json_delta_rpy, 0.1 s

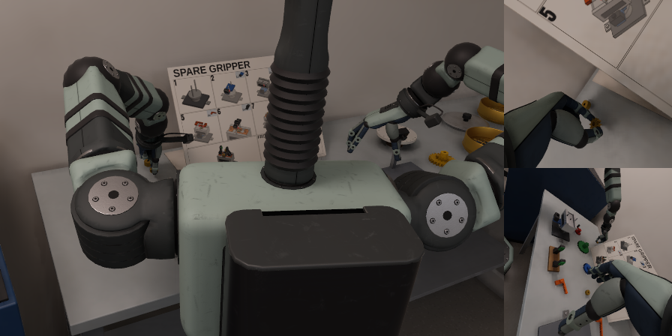R 432 -281 1018, 0 0 -100, 43 90 0, 81, tips 13 -10 103, 18 89 104, 3 90 105, -11 90 102. L 667 193 851, 0 -1 -100, -98 -18 0, 6, tips 13 -25 104, 13 -52 105, 5 -37 54, -8 -34 49. Base. Camera -471 136 1520, 85 -15 -51, -14 -99 6

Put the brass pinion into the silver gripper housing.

{"right": {"position": {"x": -0.4, "y": 0.1, "z": 0.2}}, "left": {"position": {"x": -9.8, "y": -4.6, "z": 10.7}, "rotation": {"roll": 0.3, "pitch": 0.0, "yaw": -3.8}, "grip": 0.00}}
